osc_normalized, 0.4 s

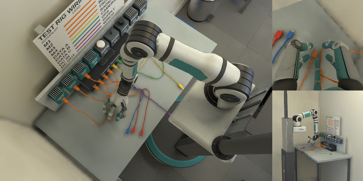R 410 315 918, -12 75 -65, 97 -5 -24, 52, tips 0 -34 146, 32 -11 147, 20 28 146, -20 27 147, -32 -10 146. Base. Camera 192 420 2126, 16 -24 -96, -79 -61 2

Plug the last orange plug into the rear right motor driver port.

[0.058, 0.113, -0.171, -0.009, -0.006, -0.051, 0.34, 0.000, 0.000, 0.000, 0.000, 0.000, 0.000, 0.000, 0.000, 0.000, 0.000, 0.000, 0.000, 0.000, 0.000, 0.000, 0.000, 0.000, 0.000]
